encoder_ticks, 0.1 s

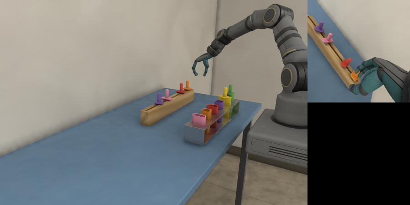R joints 53 36 20 79 22 43 -60, 532 -269 169, 0 1 -100, 99 14 0, 30, tips 12 18 105, 20 61 105, 5 60 105. Torso joints 586. Base. Camera 6 1024 452, 50 -81 -30, -85 -53 1
2648,2463,2276,2946,2297,2533,1367,30,12,18,105,20,61,105,5,60,105,586,0,0,2048

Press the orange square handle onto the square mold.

2530,2606,2201,2715,2239,2551,1518,30,12,18,105,20,61,105,5,59,105,586,0,0,2048
